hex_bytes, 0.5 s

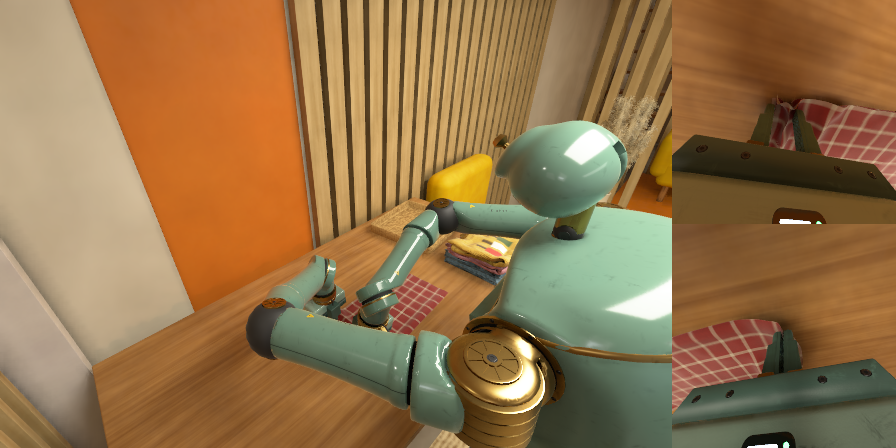R 30 673 513, -13 99 10, -73 -3 -68, 2. L -65 703 630, 4 100 4, 74 -5 68, 27. Base. Camera 1477, -3 50 87, 100 6 0

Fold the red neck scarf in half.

800800800800800800FFE8028067FD7FD7FE804BF8800800800
